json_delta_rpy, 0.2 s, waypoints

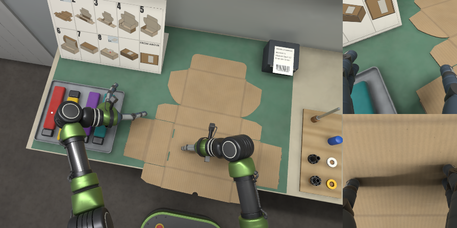R 528 20 776, 4 0 -100, 6 -100 0, 126, tips 0 -76 145, 12 74 146, -12 76 146. L 652 328 833, 70 -36 -61, -51 -86 -8, 126, tips 0 75 145, 12 -74 147, -12 -74 147. Base. Camera 389 125 1760, 25 4 -97, 18 -98 1

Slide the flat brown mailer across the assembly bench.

{"right": {"position": {"x": -20.9, "y": -0.7, "z": -4.7}, "rotation": {"roll": -0.2, "pitch": -0.4, "yaw": 0.0}, "thumb": {"thumb_x": 0.0, "thumb_y": 1.5, "thumb_z": 0.9}, "index": {"index_x": 0.0, "index_y": -0.7, "index_z": 0.3}, "middle": {"middle_x": 0.0, "middle_y": -1.8, "middle_z": 0.3}}, "left": {"position": {"x": -0.4, "y": 0.0, "z": 0.3}, "rotation": {"roll": 0.4, "pitch": -0.1, "yaw": -0.2}}, "base": {"forward": -0.3, "left": 0.5, "turn_left": 0.0}}
